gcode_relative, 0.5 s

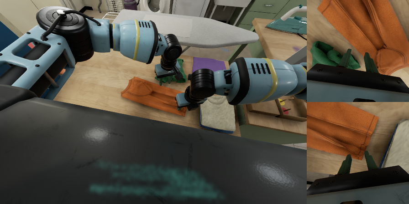R 398 -94 854, 7 2 -100, 38 -93 1, 40. L 528 21 861, 0 0 -100, -45 89 0, 40. Base. Head 11 63. Camera 162 13 1321, 45 9 -89, 20 -98 0

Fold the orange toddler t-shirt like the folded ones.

T1 G91 G1 X-8.0 Y3.5 Z-4.6 A0.5 B-1.4 C-16.6 S40.3
T2 G91 G1 X-11.9 Y-63.3 Z-6.8 A-0.5 B1.0 C-19.0 S40.0
